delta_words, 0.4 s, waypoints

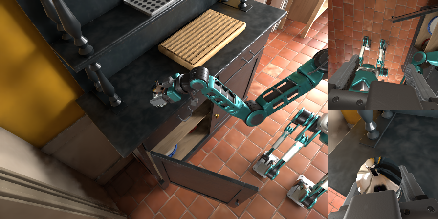R -109 607 480, -78 59 20, 25 0 97, 63. L 360 413 174, 0 100 0, -69 0 73, 94. Camera 1629, -11 83 55, 99 13 0

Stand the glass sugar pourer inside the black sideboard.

R right 10 up 1 near 11 close 6 L right 0
